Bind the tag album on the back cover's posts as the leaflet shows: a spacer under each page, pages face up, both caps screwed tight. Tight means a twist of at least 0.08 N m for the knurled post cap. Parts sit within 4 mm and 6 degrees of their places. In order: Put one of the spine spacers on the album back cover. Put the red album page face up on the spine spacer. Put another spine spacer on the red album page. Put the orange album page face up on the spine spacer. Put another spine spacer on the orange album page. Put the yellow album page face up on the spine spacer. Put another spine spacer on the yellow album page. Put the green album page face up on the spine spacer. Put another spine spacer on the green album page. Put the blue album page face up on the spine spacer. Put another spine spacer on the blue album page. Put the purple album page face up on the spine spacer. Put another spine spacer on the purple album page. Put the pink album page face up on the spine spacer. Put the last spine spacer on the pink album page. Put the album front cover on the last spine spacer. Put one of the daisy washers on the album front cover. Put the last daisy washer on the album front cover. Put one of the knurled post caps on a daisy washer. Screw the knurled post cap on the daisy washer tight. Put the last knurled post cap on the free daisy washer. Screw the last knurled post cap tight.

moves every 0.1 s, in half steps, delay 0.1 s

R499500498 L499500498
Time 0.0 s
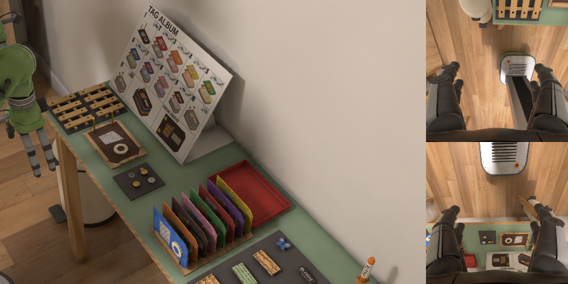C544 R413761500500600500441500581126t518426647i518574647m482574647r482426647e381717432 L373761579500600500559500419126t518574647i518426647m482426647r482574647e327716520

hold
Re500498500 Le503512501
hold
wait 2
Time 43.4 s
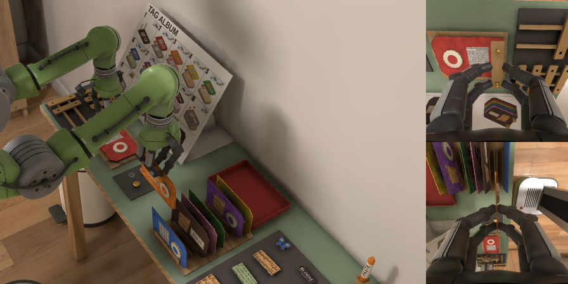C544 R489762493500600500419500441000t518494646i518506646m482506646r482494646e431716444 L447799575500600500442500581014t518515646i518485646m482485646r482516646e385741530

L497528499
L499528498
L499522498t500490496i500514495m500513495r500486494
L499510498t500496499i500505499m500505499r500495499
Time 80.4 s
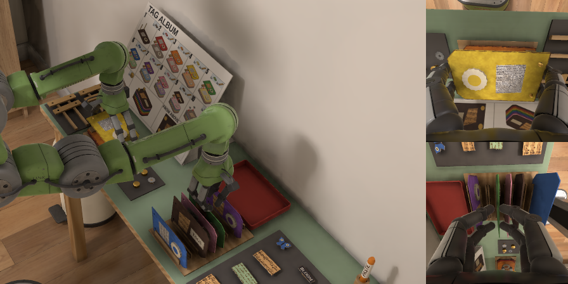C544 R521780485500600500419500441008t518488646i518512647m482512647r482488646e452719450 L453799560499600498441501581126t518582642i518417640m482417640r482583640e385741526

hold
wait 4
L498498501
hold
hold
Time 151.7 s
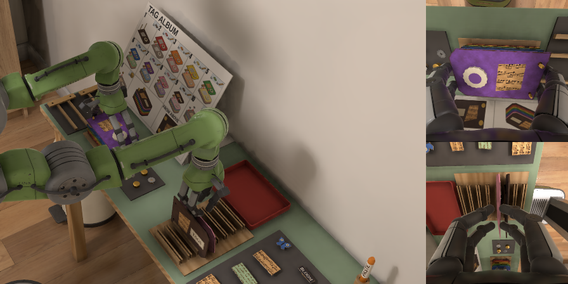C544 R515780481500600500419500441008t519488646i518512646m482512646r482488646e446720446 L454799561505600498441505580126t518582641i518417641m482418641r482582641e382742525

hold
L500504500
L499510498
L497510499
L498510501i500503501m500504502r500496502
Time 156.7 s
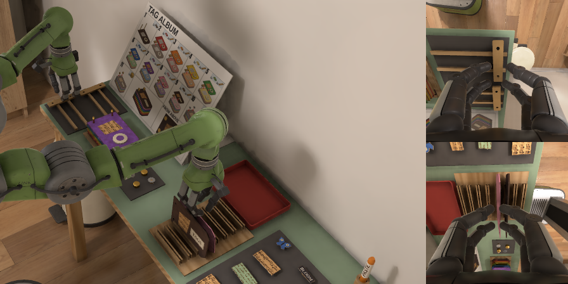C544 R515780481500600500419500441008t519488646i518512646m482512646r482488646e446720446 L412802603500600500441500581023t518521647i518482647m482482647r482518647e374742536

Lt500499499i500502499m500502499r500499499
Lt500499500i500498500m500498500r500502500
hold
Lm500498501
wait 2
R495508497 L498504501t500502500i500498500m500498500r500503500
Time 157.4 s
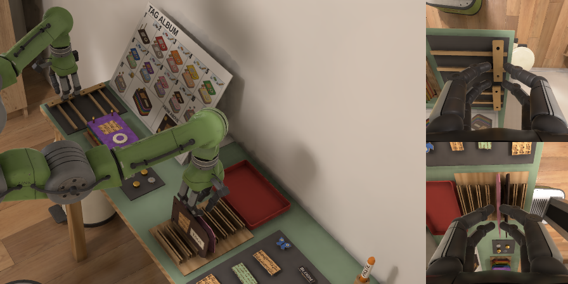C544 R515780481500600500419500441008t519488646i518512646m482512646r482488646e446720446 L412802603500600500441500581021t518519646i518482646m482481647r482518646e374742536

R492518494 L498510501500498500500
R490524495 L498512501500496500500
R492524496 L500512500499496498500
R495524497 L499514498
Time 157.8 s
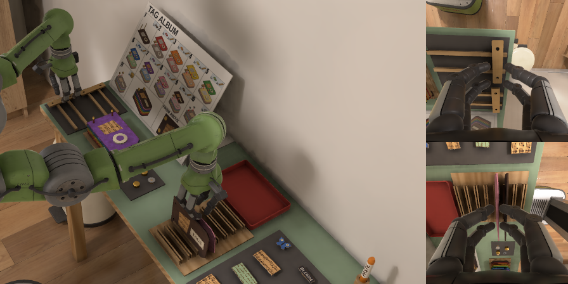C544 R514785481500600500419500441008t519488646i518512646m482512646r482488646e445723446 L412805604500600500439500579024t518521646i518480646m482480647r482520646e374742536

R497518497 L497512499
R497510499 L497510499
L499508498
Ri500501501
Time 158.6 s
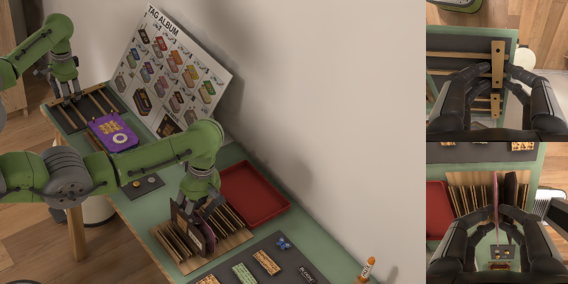C544 R514788480500600500419500441002t519491647i518509646m482509646r482490647e445723446 L412808604501600500439501579020t518518646i518482646m482483647r482518646e374742536

Rt500506500i500495500m500496500r500505500 Lt500496501i500504501m500505500r500496501
Rt500501500i500496500m500496501r500505500 Lt500496500i500504500r500496500
Rt500503498i500496498m500496498r500504498 Lt500497499i500505498m500505498r500496498
Rt500508495i500488494m500489494r500511494 Lt500493497i500512495m500513495r500488495
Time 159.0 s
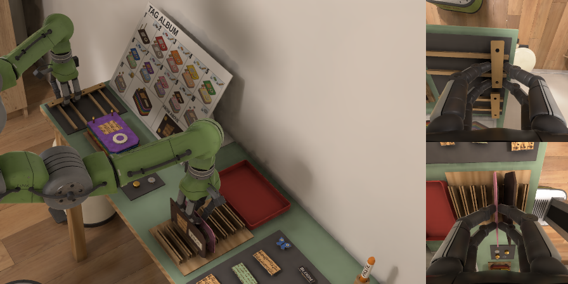C544 R514788480500600500419500441000t519492647i518507647m482507647r482492647e445724445 L412808604501600500439501579017t518516647i518484647m482484647r482517646e374742536

Rt500514493i500482490m500483490r500518490 Lt500488494i500519491m500520491r500482492
Rt500514493i500482490m500482490r500519490 Lt500487494r500481492
Rm500483491r500518491
hold
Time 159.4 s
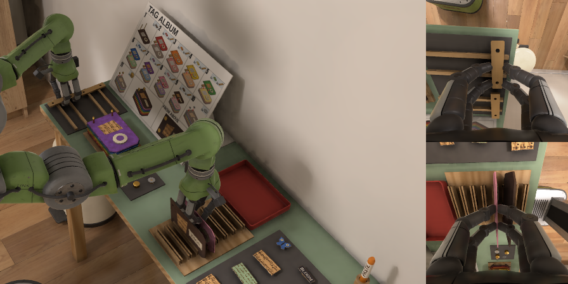C544 R514788480500600500419500441000t519494646i518506646m482506646r482493646e445724445 L412808604501600500439501579014t518515646i518485646m482486646r482516646e374742536

hold
R499486498 L497484499
R499470498 L497468499
R499448498 L500444500e503498503
R497432499 L503428495e506496505
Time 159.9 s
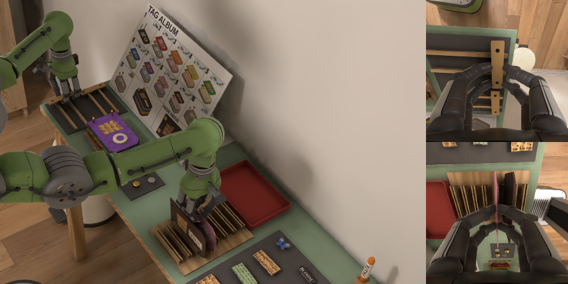C544 R514782480500600500419500441000t519494646i518506646m482506646r482493646e445722445 L412801604501600500439500579014t518515646i518485646m482486646r482516646e374742536

R492414507 L519420481e509492503
R483408520 L540424466
R468430544 L561452449
R453458565 L576482436498502501500
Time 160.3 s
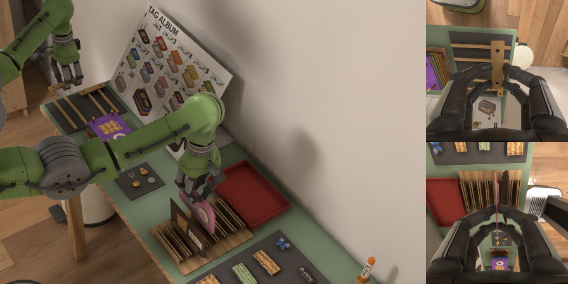C544 R511766484501600500419501441000t519494646i518506646m482506646r482493646e444715447 L418787599501600501439500579014t518515646i518485646m482486646r482516646e376740535

R448480569 L583496430
R454494561 L583498432500502500500
R466498544 L578500435
R477498528 L568500443499502498500
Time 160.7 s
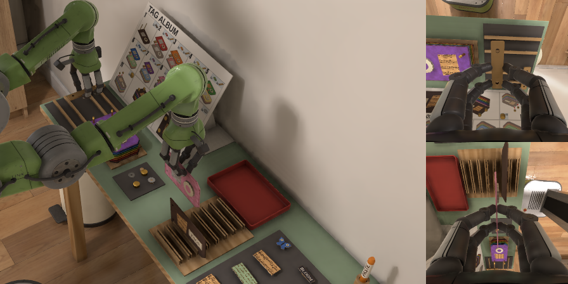C544 R501762498500600500419500441000t519494646i518506646m482506646r482494646e441714451 L436786584500600501440499580014t518515646i518485646m482486646r482516646e382739532

R489498512 L553504454
L537510465497502499500
L519518481
L508522491
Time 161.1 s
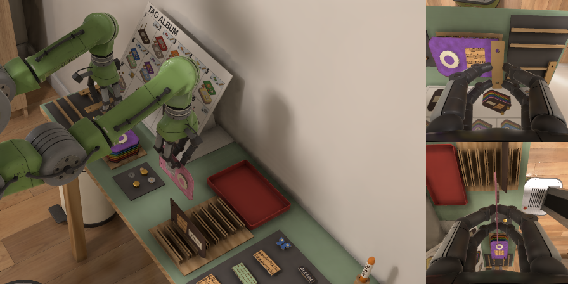C544 R499762500500600500419500441000t519494646i518506646m482506646r482494646e441714452 L447789576500600500441500581014t518515646i518485646m482486646r482516646e386739531

L501514497
L498504501
L497500499
hold
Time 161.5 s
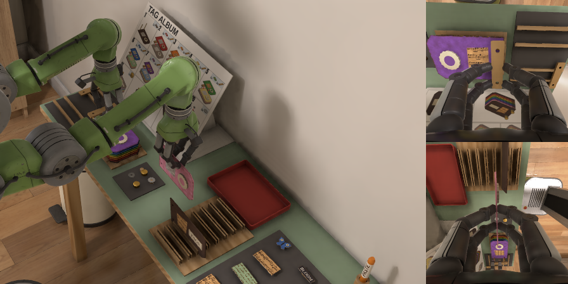C544 R499762501500600500419500441000t519494646i518506646m482506646r482494646e441714452 L448791576500600500441500581014t518515646i518485646m482486646r482516646e385739531

hold
L499502498502502499500
L499506498
L497508499500502500500
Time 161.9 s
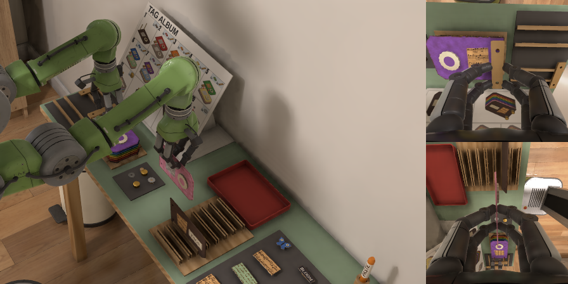C544 R499762500500600500419500441000t519494646i518506646m482506646r482494646e441714452 L448792575500600500442500581014t518515646i518485646m482486646r482516646e385740530

L498508501
L500508500
L499508498
L497508497
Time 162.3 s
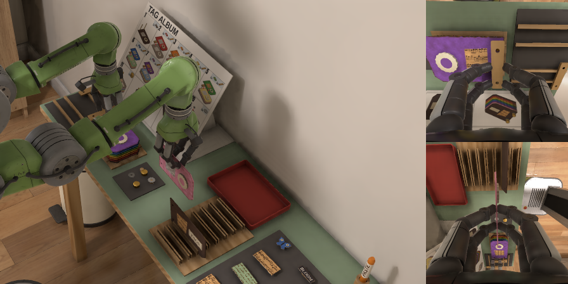C544 R499762501500600500419500441000t519494646i518506646m482506646r482494646e441714452 L448794575500600500442500582014t518515646i518485646m482486646r482516646e385740531

L497508499
L497508499
L499508498
L499504498
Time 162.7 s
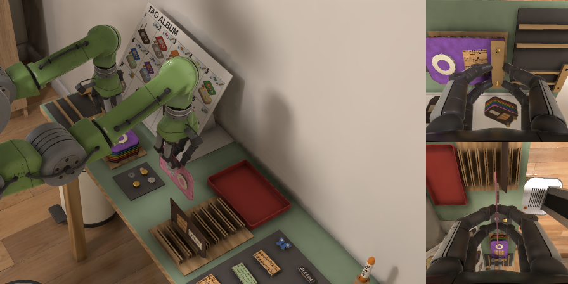C544 R499762500500600500419500441000t519494646i518506646m482506646r482494646e441714452 L448796575500600500442500582014t518515646i518485646m482486646r482516646e385740530

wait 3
Lt500491496i500513495m500514494r500486494
Lt500497499i500505499m500505499r500495499
Lt500501500i500499500m500499500r500501500
Lt500501500i500499500m500499500r500501500
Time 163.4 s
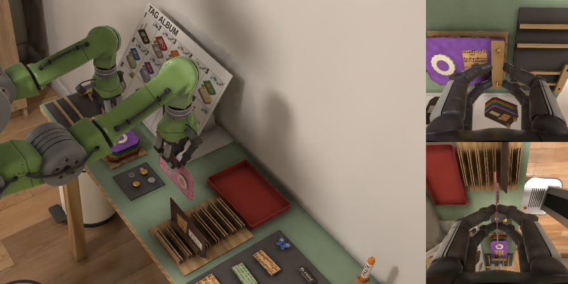C544 R499762500500600500419500441000t519494646i518506646m482506646r482494646e441714452 L448796575500600500442500582017t518517646i518483646m482484647r482518646e385740530

Lt500502500i500498500m500498500r500502500
Lt500502500i500498500m500498500r500502500
Lt500504500i500496500m500496500r500504500
Lt500503500m500495500r500503500
Li500497500
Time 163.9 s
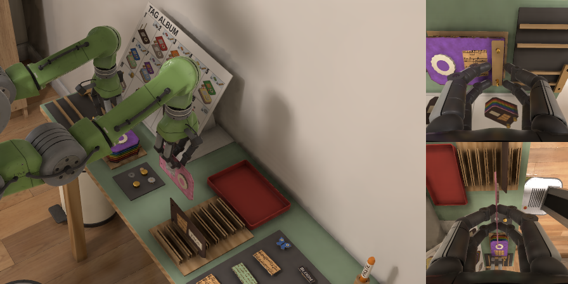C544 R499762500500600500419500441000t519494646i518506646m482506646r482494646e441714452 L448796575500600500442500582025t518521646i518480646m482480647r482521646e385740530

Lt500501500i500498500r500501500
hold
Lt500501500i500499500
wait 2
L492488496505500494500t500506500i500494500m500494499r500506500
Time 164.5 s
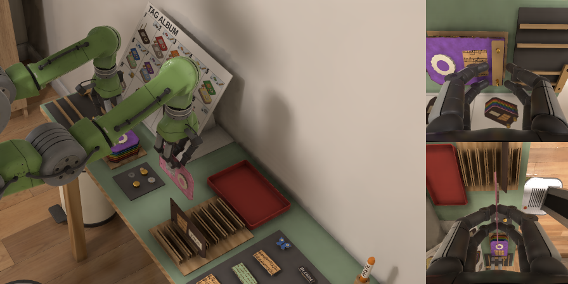C544 R499762500500600500419500441000t519494646i518506646m482506646r482494646e441714452 L448796575500600500442500582028t518522646i518478646m482478647r482522646e385740530

L488474489507500489500t500511500i500489500m500489499r500512500
L488460475510500484500t500516500i500484500m500484500r500516500
L491456465513500481500t500517500i500482500m500482500r500518500
L496468468516502476500t500518500i500481500m500481500r500519500
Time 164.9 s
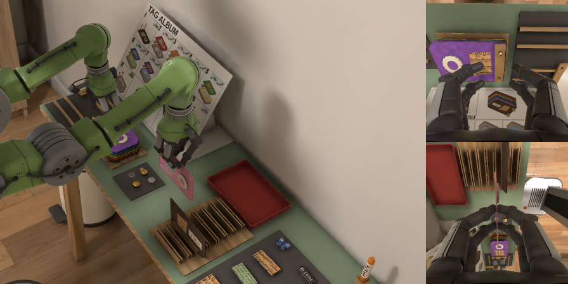C544 R499762500500600500419500441000t519494646i518506646m482506646r482494646e441714452 L446788570514599510442500582064t518541646i518461647m482461647r482539647e376743523

R498500501 L504482472516506472500t500518500i500481500m500481500r500519500
R493502511499502503500 L508486466516506470500t500517500i500481500m500481500r500519500
R485502526496504508500t500512494m500482490r500517491 L514484458516506470500t500517500i500481500m500481500r500519500
R477502545492508515500 L515480453518506469500t500519500i500481500m500481500r500519500
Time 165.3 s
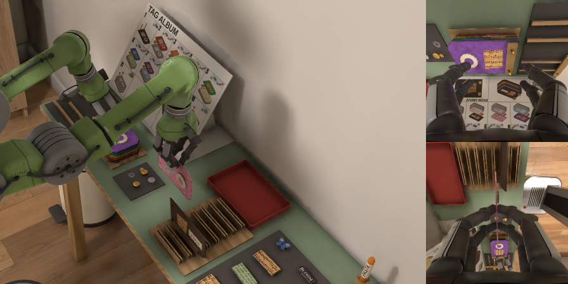C544 R497763504496600498418495443000t519494646i518506646m482506645r482493646e442713454 L449784563535591521446502584110t518563647i518437647m482437647r482563647e363745514

R467504563490512520500 L515480453517506467500t500517498i500482497m500481497r500518497
R459506576488514523500 L515480453517508467500t500517495i500482494m500482494r500517494
R455508583487514525500 L515480453517508467500t500516491i500483491m500483491r500517491
R459506576485514526500 L515480453517506467500t500511493i500488492
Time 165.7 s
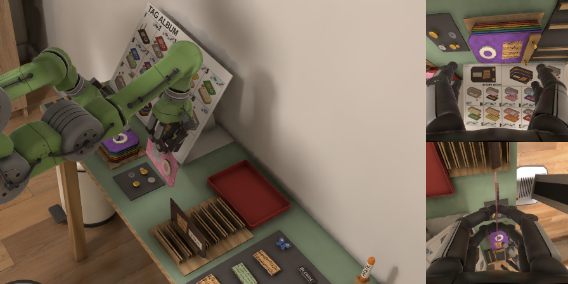C544 R489764519479597489416477452000t519494646i518506646m482506645r482493646e449707469 L453780554554579529451502587126t518582642i518418642m482418642r482581642e349745508

R466504563487514525500 L514482452517506467500t500507495m500493495
R465502555491512519500 L514482452517506467500
R461498550495508512500 L514482452517506467500t500501499r500501499
R454494548498504507500 L514482452517506467500
